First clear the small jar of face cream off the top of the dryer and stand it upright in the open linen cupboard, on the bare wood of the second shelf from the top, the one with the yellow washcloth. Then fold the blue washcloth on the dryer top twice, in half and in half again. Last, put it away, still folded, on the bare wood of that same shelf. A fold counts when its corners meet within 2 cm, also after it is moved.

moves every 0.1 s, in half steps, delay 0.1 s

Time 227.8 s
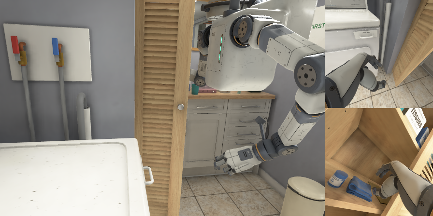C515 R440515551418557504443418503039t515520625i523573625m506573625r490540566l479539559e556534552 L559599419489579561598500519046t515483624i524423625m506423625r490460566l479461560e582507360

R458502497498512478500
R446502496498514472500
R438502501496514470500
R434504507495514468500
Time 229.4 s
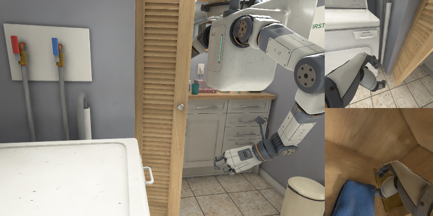C515 R409520557464593510411463525039t515520625i523573625m506573625r490540566l479539559e508517547 L559599419489579561598500519046t515483624i524423625m506423625r490460566l479461560e582507360

R484502503502502500500
R470504506506504498500
R453508512510504497500
R447510514512506497500
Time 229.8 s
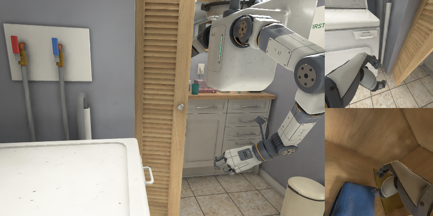C515 R405521558465593512411463525039t515520625i523573625m506573625r490540566l479539559e505515546 L559599419488579561598500519046t515483624i524423625m506423625r490460566l479461560e582507360

R453512512510506497500
R468518507508504499500
R488526503
R504526502
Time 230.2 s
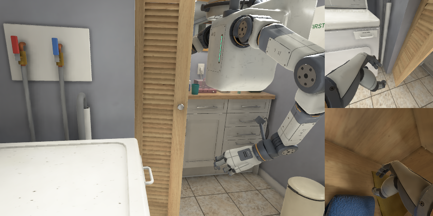C515 R396523560467592520411463526038t515520625i523573625m506573625r490540566l479539559e498509540 L559599419489579561598500519046t515483624i524423625m506423625r490460566l479461560e582507360

R514522501
R522514500
R526508500
R530502500
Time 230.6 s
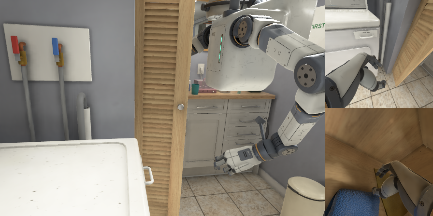C515 R398528561467592521411462526038t515520625i523573625m506573625r490540566l479539559e501513541 L559599419489579561598500519046t515483624i524423625m506423625r490460566l479461560e582507360

R530500500
R530500500
R530502500
R530502500
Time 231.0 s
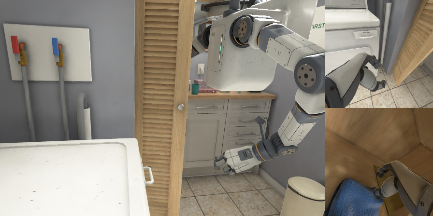C515 R405528560467592521411462526038t515520625i523573625m506573625r490540566l479539559e506517545 L559599419489579561598500519046t515483624i524423625m506423625r490460566l479461560e582507360

R528500502
R526496500
R524494498
R518482497
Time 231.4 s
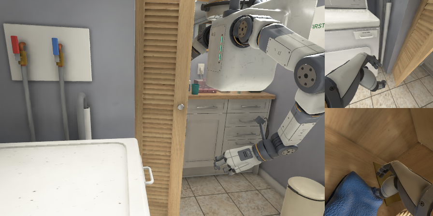C515 R411528560467592521411462526038t515520625i523573625m506573625r490540566l479539559e511520548 L559599419489579561598500519046t515483624i524423625m506423625r490460566l479461560e582507360

R510466495
R502462494
R500470494
R500482496
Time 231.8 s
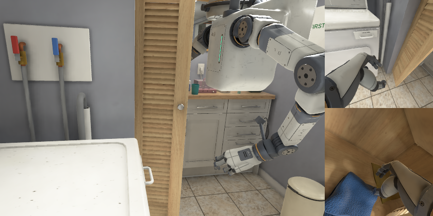C515 R413522559467592521411462526038t515520625i523573625m506573625r490540566l479539559e511519549 L559599419489579561598500519046t515483624i524423625m506423625r490460566l479461560e582507360

hold
hold
hold
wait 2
R512500495502498504500
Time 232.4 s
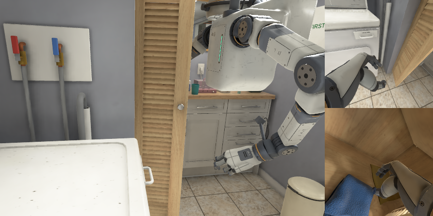C515 R413520559467592521411462526038t515520625i523573625m506573625r490540566l479539559e510518549 L559599419489579561598500519046t515483624i524423625m506423625r490460566l479461560e582507360

R527502490505496508500
R549504486507492513500
R567508481510488519500
R572508478512486521500
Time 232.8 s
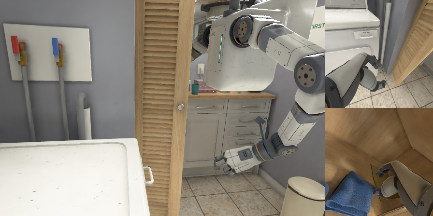C515 R419520557461589522413456522038t515520625i523573625m506573625r490540566l479539559e518522551 L559599419489579561598500519046t515483624i524423625m506423625r490460566l479461560e582507360

R572510478512488519500
R561520481509490515500
R543530487507494509500
R527538492
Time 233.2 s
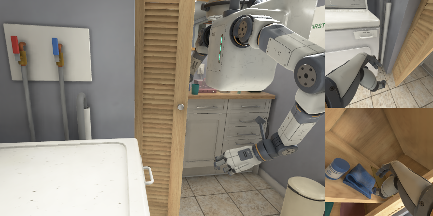C515 R435524552445580525419442509038t515520625i523573625m506573625r490540566l479539559e541532553 L559599419489579561598500519046t515483624i524423625m506423625r490460566l479461560e582507360

R516540495
R502532500
R490520505e500500502
R483510507
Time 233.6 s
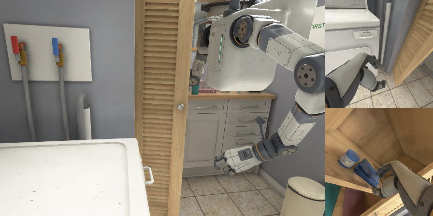C515 R437531551445579526420441508038t515520625i523573625m506573625r490540566l479539559e544534552 L559599419489579561598500519046t515483624i524423625m506423625r490460566l479461560e582507360

R479502508
R477498508
R475500510
R473502510t502506499
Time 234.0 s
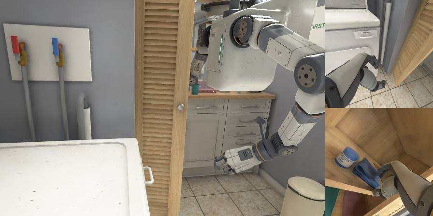C515 R433531553445580526419442508043t514515625i523573625m506573625r490540566l479539559e541533552 L559599419488579561598500519046t515483624i524423625m506423625r490460566l479461560e582507359

R469506513t502511499
R467510515t503516499
R469512515t503523499
R479516512t503530499
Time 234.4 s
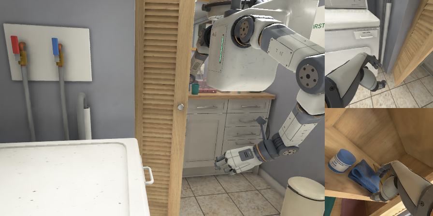C515 R429530554447581526418443509058t514500624i523573625m506573625r490540566l479539559e536531553 L560599419488579561598500519046t515483624i524423625m506423625r490460566l479461560e582507360

R489514507t503535498
R496508504500500504500t504539496
R500496502500502502500t504541495
R488472503498506498500t505541493
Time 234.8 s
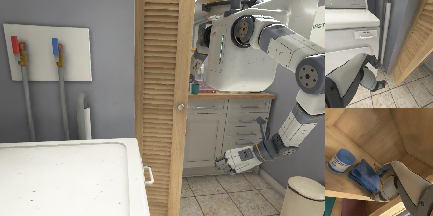C515 R430530554449582525417445509054t514505625i523573625m506573625r490540566l479539559e536531554 L559599419488579561598500519046t515483624i524423625m506423625r490460566l479461560e582507360

R474450502495510492500t505540492
R462458503493512487500t501506499
R456466508493510487500t498483504
R461478509495508488500t497478506
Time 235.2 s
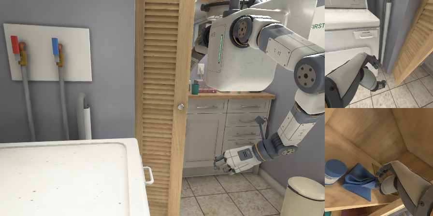C515 R426523554456586526414452516015t518544619i523573625m506573625r490540566l479539559e526526553 L559599419489579561598500519046t515483624i524423625m506423625r490460566l479461560e582507359

R470486506497504492500t498484503
R486494501
R496498500500500500500
hold
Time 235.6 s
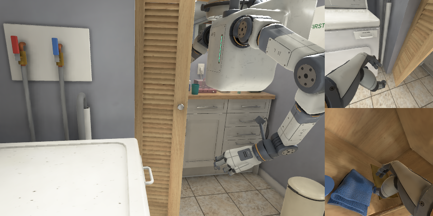C515 R420520556463590525412458521036t515522624i523573625m506573625r490540566l479539559e517522551 L559599419489579561598500519046t515483624i524423625m506423625r490460566l479461560e582507359

Rt500499500
Rt500494500i500505500m500506500
R504502498498500500500t500482500i500517500m500517500
R510504495t500480500i500519500m500519500
R513508493496500502500
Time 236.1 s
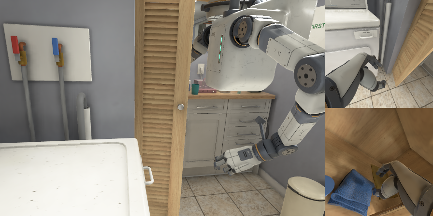C515 R420520556463590524412458521049t515515624i523579626m506579625r490540566l479539559e517522551 L559599419489579561598500519046t515483624i524423625m506423625r490460566l479461560e582507359

R517510491494498502500
R521512490494496502500
R521512490494498502500
R519514488494498502500
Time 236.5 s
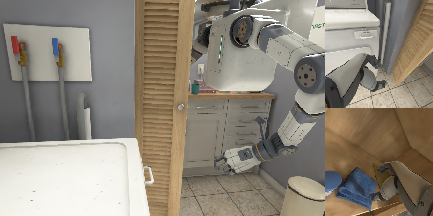C515 R424522553461590520412457521078t515500624i523593625m506593625r490540566l479539559e522525552 L559599419489579561598500519046t515483624i524423625m506423625r490460566l479461560e582507359

R519514488494498500500
R521512490494498500500
R521512490494498502500
R521514488492496503500e527510506
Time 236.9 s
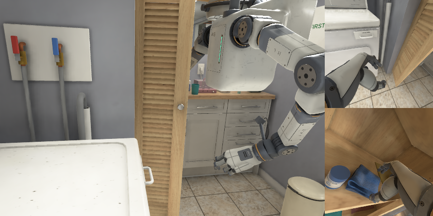C515 R428525551460590516412457522078t515500624i523593625m506593625r490540566l479539559e526527552 L559599419489579561598500519046t515483624i524423625m506423625r490460566l479461560e582507359

R521514488494496502500e527508506
R519516492496498502500
R518522495
R514528497498500502500
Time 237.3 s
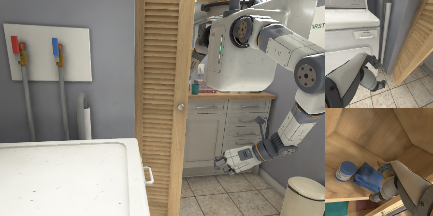C515 R432528549457590511413456522078t515500624i523593625m506593625r490540566l479539559e532530553 L559599419489579561598500519046t515483624i524423625m506423625r490460566l479461560e582507359

R512532499
R510528499
R506522500
R502518500502500502500
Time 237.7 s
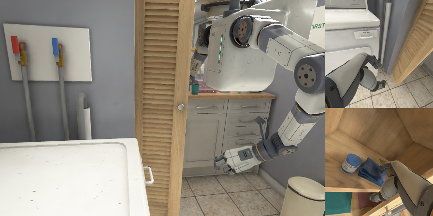C515 R435534548456589511413455522078t515500624i523593625m506593625r490540566l479539559e537533551 L559599419489579561598500519046t515483624i524423625m506423625r490460566l479461560e582507359

R502516500
R504510500500498504500
R506508504500496506500
R510508503501492510500
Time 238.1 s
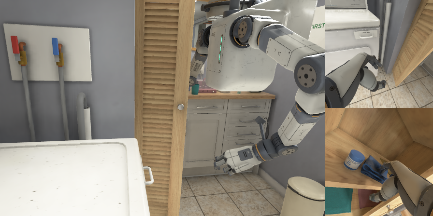C515 R436537548454588511414453521079t515500624i523594625m506594625r490540566l479539559e540534550 L559599419489579561598500519046t515483624i524423625m506423625r490460566l479461560e582507359

R514508505501490514500
R516510505501488516500
R516510505501488518500
R514508505501490518500i501498500
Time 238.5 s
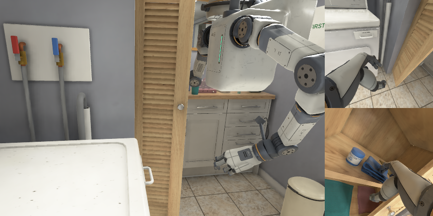C515 R438539549444582508419443514079t515500624i523594625m506594625r490540566l479539559e551535551 L559599419489579561598500519046t515483624i524423625m506423625r490460566l479461560e582507359

R514510505501490518500
R514510505501488518500m500498500
R517510507503488518500
R517508507503488518500
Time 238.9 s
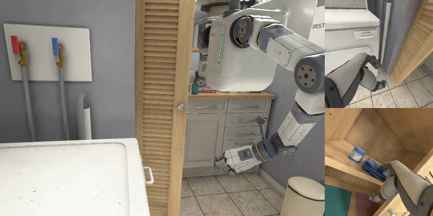C515 R441540550433574504426433507079t515500624i524594625m506594625r490540566l479539559e557534552 L559599419489579561598500519046t515483624i524423625m506423625r490460566l479461560e582507359

R514508505501488516500
R510508503501492512500i499498500
R506506504501494508500i499498501
R504504502m500498501
